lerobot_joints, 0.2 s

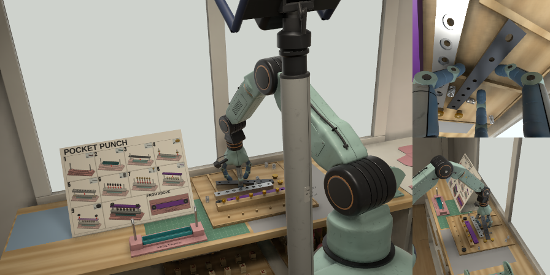R joints -1 48 84 -9 39 28, 602 -19 31, 9 -10 -99, 93 -33 12, 55, tips 0 -38 147, 29 17 146, -29 17 146. Torso joints 322. Base. Camera -601 646 787, 84 -38 -38, -44 -90 -7
{"j1.pos": -0.7, "j2.pos": 47.8, "j3.pos": 84.4, "j4.pos": -9.5, "j5.pos": 39.3, "j6.pos": 27.7, "grip.pos": 38, "thumb_x.pos": 0.0, "thumb_y.pos": -38.4, "thumb_z.pos": 146.9, "index_x.pos": 29.2, "index_y.pos": 17.1, "index_z.pos": 146.3, "middle_x.pos": -29.0, "middle_y.pos": 16.8, "middle_z.pos": 146.5, "t1.pos": 322.1, "forward.pos": 0.0, "left.pos": 0.0, "turn_left.pos": 0.0}

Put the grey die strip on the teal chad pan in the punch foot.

{"j1.pos": 1.9, "j2.pos": 48.6, "j3.pos": 81.7, "j4.pos": -0.1, "j5.pos": 42.8, "j6.pos": 18.8, "grip.pos": 37, "thumb_x.pos": 0.0, "thumb_y.pos": -34.4, "thumb_z.pos": 146.9, "index_x.pos": 28.8, "index_y.pos": 17.0, "index_z.pos": 147.1, "middle_x.pos": -29.1, "middle_y.pos": 17.2, "middle_z.pos": 146.5, "t1.pos": 322.1, "forward.pos": 0.1, "left.pos": -0.2, "turn_left.pos": 0.0}
